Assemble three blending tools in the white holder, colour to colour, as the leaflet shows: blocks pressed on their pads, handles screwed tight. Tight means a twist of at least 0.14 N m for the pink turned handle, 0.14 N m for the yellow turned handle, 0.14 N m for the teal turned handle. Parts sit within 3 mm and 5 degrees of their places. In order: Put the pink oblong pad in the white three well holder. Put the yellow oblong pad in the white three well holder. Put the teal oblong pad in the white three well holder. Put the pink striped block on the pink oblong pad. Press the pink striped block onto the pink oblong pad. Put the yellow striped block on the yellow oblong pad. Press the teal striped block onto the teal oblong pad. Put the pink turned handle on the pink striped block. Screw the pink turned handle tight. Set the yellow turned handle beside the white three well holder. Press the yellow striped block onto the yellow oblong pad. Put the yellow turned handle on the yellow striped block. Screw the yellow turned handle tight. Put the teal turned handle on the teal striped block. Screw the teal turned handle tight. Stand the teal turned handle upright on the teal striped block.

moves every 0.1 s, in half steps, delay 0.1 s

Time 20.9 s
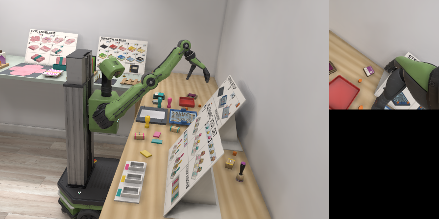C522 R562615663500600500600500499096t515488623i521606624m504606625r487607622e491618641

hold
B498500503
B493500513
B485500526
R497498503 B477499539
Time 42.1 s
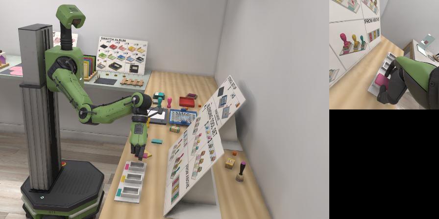C522 R493652493503599511498511401015t517526607i518567608m506545564r490542558e431633541

R486528488494502503500
R486532488494502503500
R487528490496504504500
R490520493
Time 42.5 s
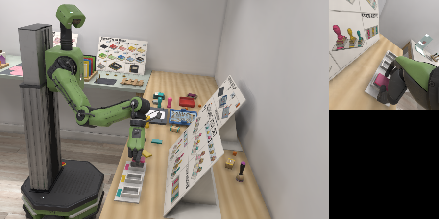C522 R490657491501600508496508400015t517526607i518567608m506545564r490542558e428636540

hold
R497502500
hold
hold
R501500501499498499500
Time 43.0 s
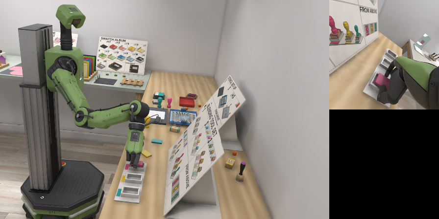C522 R489660490500600507495507400015t517526607i518567608m506545564r490542558e427637539

R504500501497498497500
R504502501
R501502501499500499500
hold
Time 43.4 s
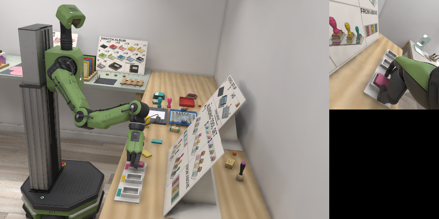C522 R490660490501600505496505400015t517526607i518567608m506545564r490542558e426638540

R500502500
R500502500
R500502503t500502499i501496498
R500500503t500501500i500499500
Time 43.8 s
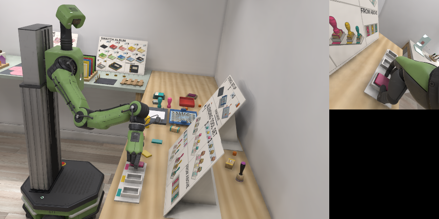C522 R490660490501600505496505400015t517526607i518567608m506545564r490542558e426638540

R499496501t500499500i500501500
R499494499t500498500i500502500
Rt500496501i500504500
R500498500t499494500i499506500m500500501r500500501
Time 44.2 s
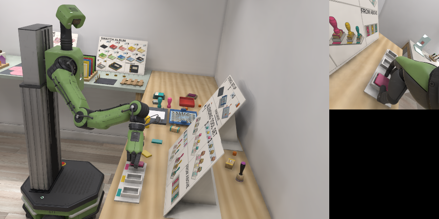C522 R490660490501600505496505400016t517525607i518567608m506545564r490542558e426638539

Ri499506500m500499505r500499504
Rm500500506r500499505
Rm500500506r500499505
R500496500m500500505r500499504
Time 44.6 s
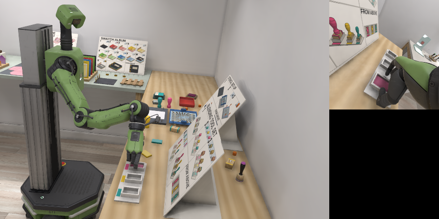C522 R490660490501600505496505400025t516519607i517574608m506544568r490541561e426638539

R500486500m500499504r500499503
R500472503499498499500t499496501i499504500
R501456507499496499500t499490509i499508508r500500501
R504448513499492499500r500500501
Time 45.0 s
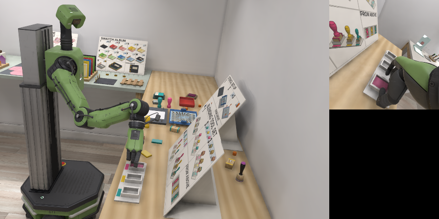C522 R490657490502600505496505400026t516518607i517575608m506543574r490540565e427637539

R509464524497480503500i499506507
R516488537497470508500t499498502
R520504544496464513500
R522506546494464511500
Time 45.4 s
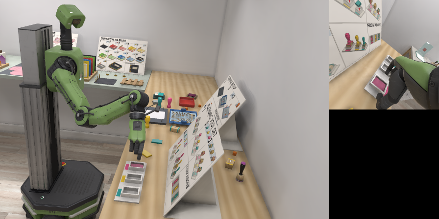C522 R491650495499600503509503400040t515509616i515584617m506543574r490540566e428636540

R520508547494464511500
R516506548494464511500
R515506550494464511500
R512508550493464513500
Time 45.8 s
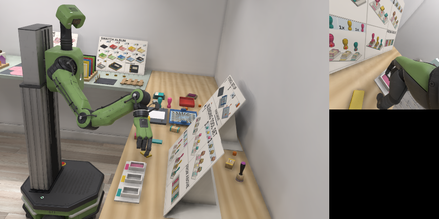C522 R495651506490599496538501407040t514509616i515584617m506543574r490540566e429642544

R512508550494464511500
R509508547493466510500
R506506541494472508500
R505504534496478507500
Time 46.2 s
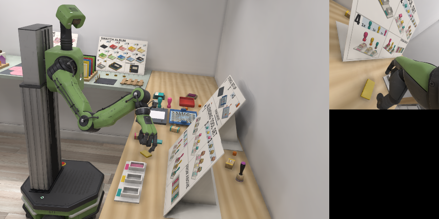C522 R496653514484598489558500418040t514509616i515584617m506543574r490540566e428646547

R505502523497484506500
R504502516497488503500
R503500509499494501500
hold
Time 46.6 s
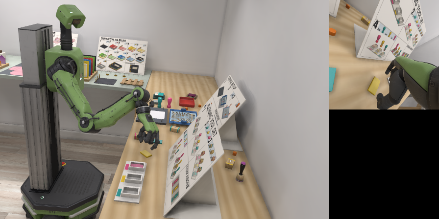C522 R497654519482597484568500427040t514509616i515584617m506543574r490540566e428648549

hold
hold
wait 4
R501516499
R501532499500502500500
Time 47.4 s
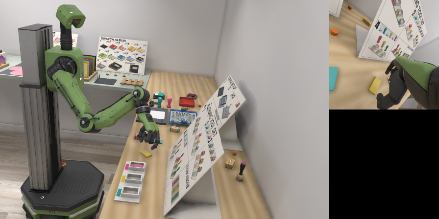C522 R497654519482597484568500427040t514509616i515584617m506543574r490540566e429648549

R500538497t501500500
R500534497500502500500
R500526500
R499520501
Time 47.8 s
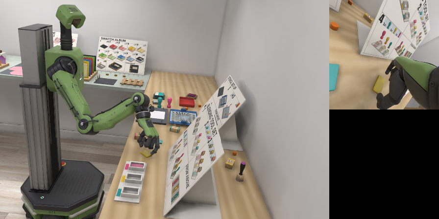C522 R497660519482597484568500426040t515509616i515584617m506543574r490540566e426651549

R500512500
R500508500
R500506500
Rt500503496i500497496
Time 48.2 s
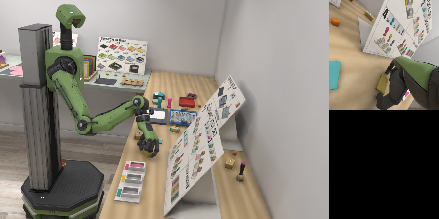C522 R497663519482597484567500426040t515509616i515584617m506543574r490540566e425652549

R499504499t500503500i501497500r500500499
R496506499t500501498i500497496r499500500
R496508499t500502498i500499500r499500500
R499510499500500500500t500503499i500497499m500500498r500500499
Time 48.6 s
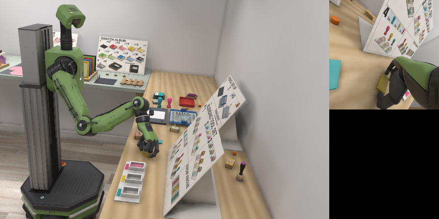C522 R497664519482597484567500426035t516512614i515581615m506543574r490540566e425653549

Rt500504499i501496499m500500497r501500497
Rm500500497
Rt500503500i500497499m500500497r500500497
Rt500503499m500500497r500500497
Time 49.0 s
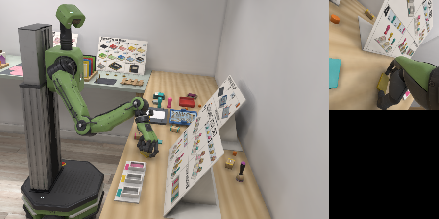C522 R497665519482597483567500426031t515514612i516578613m506543571r490540563e424653549

Ri500499499m500500497
Rm500500497r500500497
Rm500500497
R500502500i500498499m500500497r500501498
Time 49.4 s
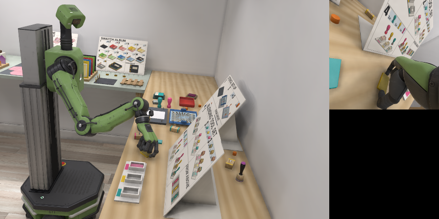C522 R497665519482597483567500426030t515515611i515578612m506544566r490540559e424653549

Rm500501498
Rr500501499
Rt501502499r500501499
R500498500
R500486500
